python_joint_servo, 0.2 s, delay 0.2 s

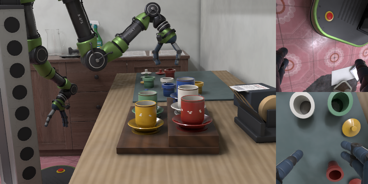R joints 17 9 121 -30 -100 -144, 475 -402 893, -1 -1 -100, -39 92 0, 74, tips 0 -46 145, 12 45 147, -12 45 147. L joints 20 0 53 -4 -110 -6, 218 279 484, -28 -11 -95, -93 -23 30, 126, tips 0 75 145, 12 -74 147, -12 -74 147. Torso joints 549. Base. Camera -596 -1468 1114, 62 75 -23, 76 -65 -3
right.servo_j([0.301, 0.163, 2.103, -0.530, -1.744, -2.515])
right.gripper.move(0.074)
right.move_thumb(0.000, -0.046, 0.145)
right.move_index(0.012, 0.045, 0.147)
right.move_middle(-0.012, 0.045, 0.147)
left.servo_j([0.354, -0.006, 0.918, -0.069, -1.911, -0.102])
left.gripper.move(0.126)
left.move_thumb(0.000, 0.075, 0.145)
left.move_index(0.012, -0.074, 0.147)
left.move_middle(-0.012, -0.074, 0.147)
torso.move(0.549)
base.move(0.000, 0.000, 0.000)

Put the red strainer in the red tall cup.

right.servo_j([0.138, 0.273, 1.916, -0.493, -1.659, -2.503])
left.servo_j([0.355, -0.007, 0.919, -0.069, -1.911, -0.103])
